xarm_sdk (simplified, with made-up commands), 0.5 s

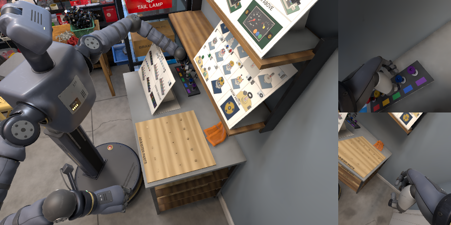R 441 -300 352, 0 0 -100, 76 65 0, 11, tips 17 28 107, 17 66 108, 6 43 74, -10 40 66, -21 39 60. L 484 601 88, -7 -5 -100, -83 -56 8, 31, tips 15 -24 124, 24 -70 126, 6 -70 126, -10 -40 66, -21 -39 60. Base. Camera 661 -401 1082, -19 55 -81, 95 31 -1
right.set_servo_cartesian([441.4, -300.3, 351.8, 180.0, -0.3, 130.4])
right.set_gripper_position(100)
right.move_thumb(17.0, 28.3, 106.6)
right.move_index(17.3, 65.9, 108.3)
right.move_middle(6.4, 43.3, 73.9)
right.move_ring(-9.6, 40.1, 65.8)
right.move_little(-20.9, 39.0, 59.6)
left.set_servo_cartesian([483.9, 601.5, 87.5, 175.2, 0.0, -56.1])
left.set_gripper_position(273)
left.move_thumb(14.8, -24.1, 124.4)
left.move_index(24.2, -69.8, 125.8)
left.move_middle(6.5, -69.9, 125.6)
left.move_ring(-9.6, -40.4, 65.9)
left.move_little(-21.5, -38.9, 59.9)
base.move(0.0, 0.0, 0.0)

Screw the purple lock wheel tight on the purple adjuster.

right.set_servo_cartesian([441.6, -300.4, 351.6, 180.0, -0.3, 130.4])
right.set_gripper_position(103)
right.move_thumb(17.0, 28.4, 106.6)
right.move_index(17.1, 65.8, 108.2)
right.move_middle(6.4, 43.4, 73.1)
right.move_ring(-9.6, 40.0, 65.7)
right.move_little(-21.3, 39.1, 58.9)
left.set_servo_cartesian([516.7, 559.4, 93.9, 172.3, 0.0, -56.4])
left.set_gripper_position(271)
left.move_thumb(14.9, -24.2, 124.4)
left.move_index(24.2, -69.9, 125.8)
left.move_middle(6.4, -70.6, 125.6)
left.move_little(-21.3, -38.9, 60.0)
